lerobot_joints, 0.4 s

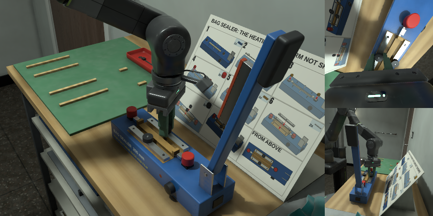R joints -76 51 68 0 61 -138, 268 559 79, 0 0 -100, 56 -83 0, 23. Torso joints 472. Base. Camera 816 198 571, -70 45 -55, 53 85 1
{"j1.pos": -75.7, "j2.pos": 50.8, "j3.pos": 68.3, "j4.pos": 0.3, "j5.pos": 60.9, "j6.pos": -138.3, "grip.pos": 21, "t1.pos": 472.1, "forward.pos": 0.0, "left.pos": 0.0, "turn_left.pos": 0.0}

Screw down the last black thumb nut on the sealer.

{"j1.pos": -75.7, "j2.pos": 50.7, "j3.pos": 68.5, "j4.pos": 0.3, "j5.pos": 60.6, "j6.pos": -90.2, "grip.pos": 0, "t1.pos": 472.1, "forward.pos": 0.1, "left.pos": 0.1, "turn_left.pos": 0.0}
